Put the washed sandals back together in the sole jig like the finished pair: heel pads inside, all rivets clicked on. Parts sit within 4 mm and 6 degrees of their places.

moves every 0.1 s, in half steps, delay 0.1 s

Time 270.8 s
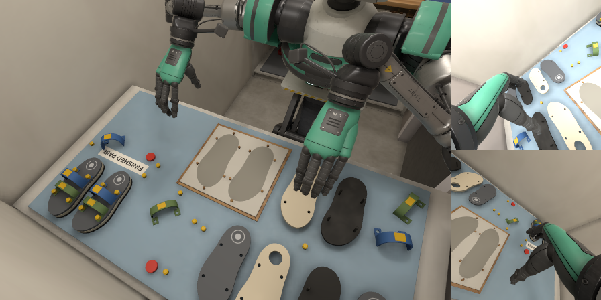C555 R458629384500600500448500415096t515488623i521606624m504606625r487607622l472604602e448617479 L529620321500600500553500585096t515512623i521394624m504394625r487393622l472396602e607621321

hold
B498497500
B491491500
B483483501
B477475501
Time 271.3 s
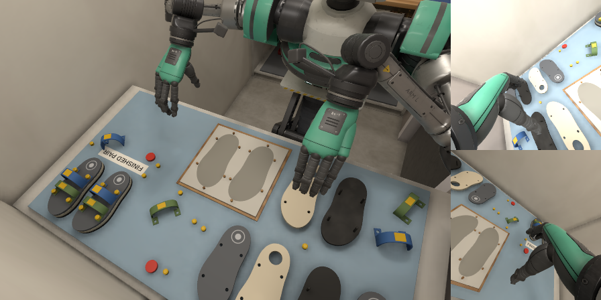C555 R457629387500600501448500415096t515488623i521606624m504606625r487607622l472604602e447617484 L528621325500600501553499585096t515512623i521394624m504394625r487393622l472396602e606621326

L499494512 B474471500
R497500506 B473470500
B475473501
B480478501
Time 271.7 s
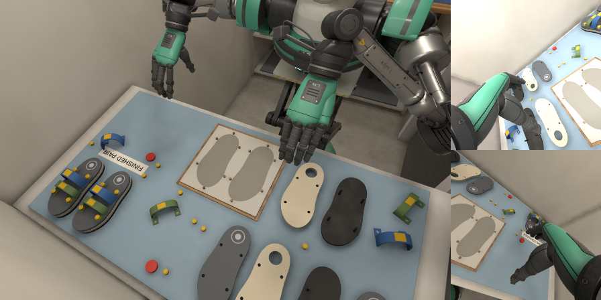C555 R451629405500600500448500415096t515488623i521606624m504606625r487607622l472604602e442617500 L523620343500600500552500585096t515512623i521394624m504394625r487393622l472396602e602621342

B487486500
B494494501
B497498509
B495497521
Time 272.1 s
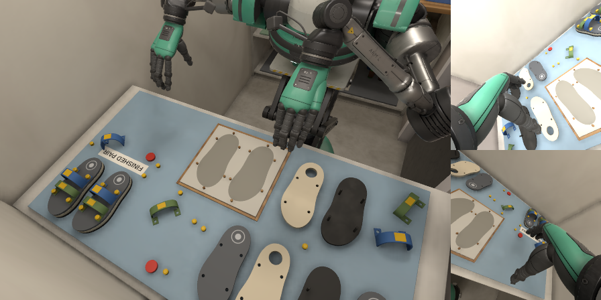C555 R451629409500600500449500414096t515488623i521606624m504606625r487607622l472604602e440617504 L523620347500600500551500586096t515512623i521394624m504394625r487393622l472396602e601621347

B492494533
B489492545
B487490556
B485489564
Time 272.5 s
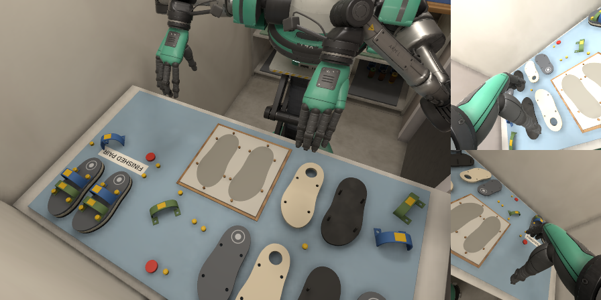C555 R458629400500600500460500408096t515488623i521606624m504606625r487607622l472604602e435617493 L537620348500600500540500592096t515512623i521394624m504394625r487393622l472396602e615621358

B484488571
B483487576
B482486578
B482486577
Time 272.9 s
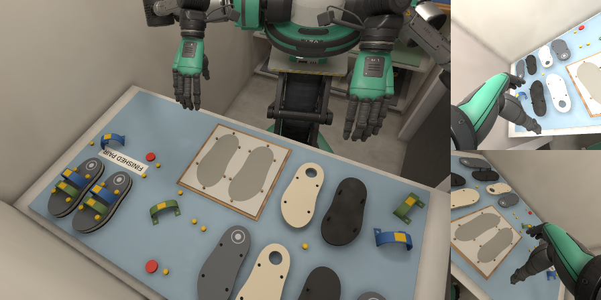C555 R472629387500600500481500402096t515488623i521606624m504606625r487607622l472604602e429617473 L561620354500600500519500598096t515512623i521394624m504394625r487393622l472396602e634621381

B482487574
B484488569
B486489561
B488491552
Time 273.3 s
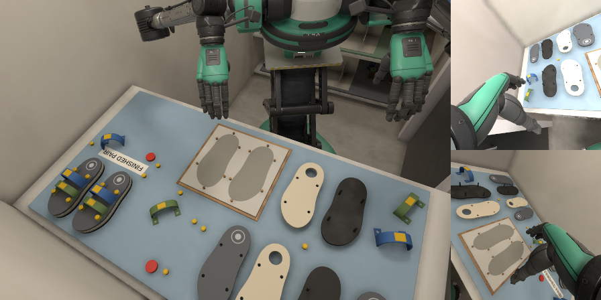C555 R487629379500600500502500400096t515488623i521606624m504606625r487607622l472604602e428617454 L581620365500600500499500600096t515512623i521394624m504394625r487393622l472396602e647621406

B490493541
B493495529
B496498516
hold
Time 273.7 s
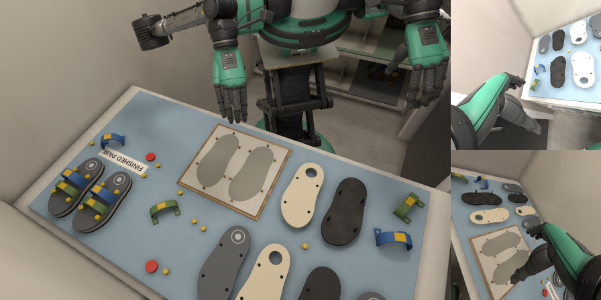C555 R494629377500600500511500401096t515488623i521606624m504606625r487607622l472604602e429617446 L589620371500600500489500599096t515512623i521394624m504394625r487393622l472396602e652621418

hold
hold
hold
hold
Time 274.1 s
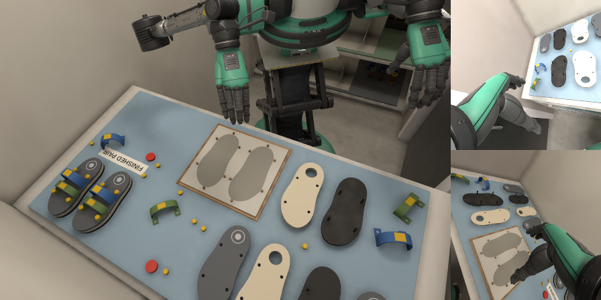C555 R495629376500600500511500401096t515488623i521606624m504606625r487607622l472604602e429617446 L589620370500600500489500599096t515512623i521394624m504394625r487393622l472396602e652621418

hold
hold
hold
L500502500
L500506500
